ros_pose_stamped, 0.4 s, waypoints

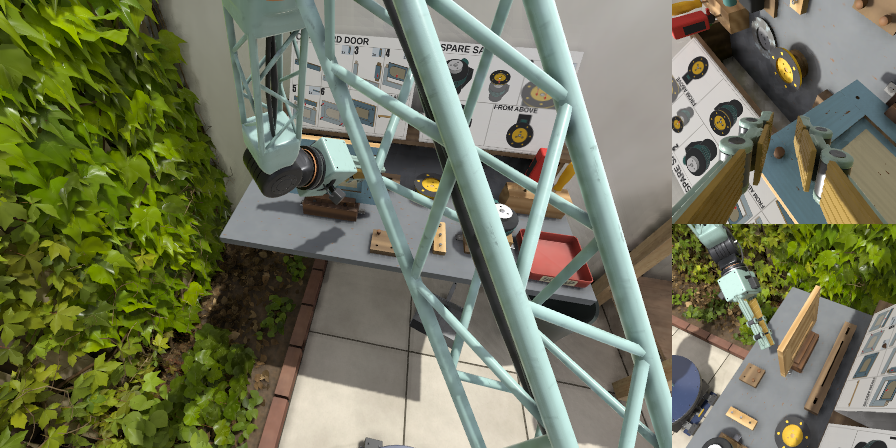R 725 273 1040, 71 -49 -50, -3 70 -72, 27. Camera 56 226 1582, 64 14 -75, 21 -98 0
pose: {position: {x: 0.7252, y: 0.2726, z: 1.0399}, orientation: {x: -0.162, y: 0.852, z: -0.354, w: 0.351}}
gripper: {position: 0.0266}

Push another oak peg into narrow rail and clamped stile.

pose: {position: {x: 0.6961, y: 0.2586, z: 1.0003}, orientation: {x: -0.343, y: 0.813, z: -0.416, w: 0.220}}
